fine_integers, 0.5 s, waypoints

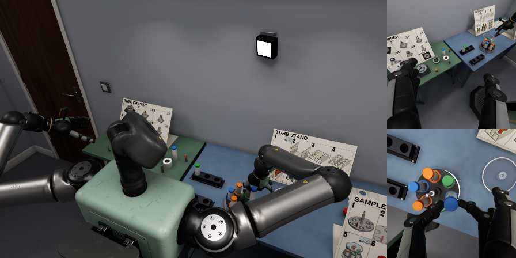R 561 -244 164, 27 13 -95, 44 -90 0, 24, tips 0 -23 145, 23 83 143, 0 19 146, -23 83 143. L 318 500 453, 70 -46 -54, -58 -81 -6, 126, tips 0 76 145, 23 -74 147, 0 -74 147, -23 -74 147. Base. Camera -285 -368 1092, 73 38 -57, 44 -90 -4
56073,-24372,16414,-29633,-6891,-4579,2397,0,-2281,14479,2303,8298,14258,0,1886,14646,-2303,8254,14266,31837,50033,45260,24265,-8174,13569,12610,0,7574,14486,2303,-7409,14653,0,-7409,14653,-2303,-7409,14653,0,0,0

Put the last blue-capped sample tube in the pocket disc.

55464,-24353,12678,-29641,-6976,-4535,939,0,-1729,14326,2303,8262,14277,0,1085,14357,-2303,8333,14250,31861,49992,45265,24268,-8190,13586,12610,0,7576,14485,2303,-7410,14652,0,-7410,14652,-2303,-7410,14652,18,24,-4
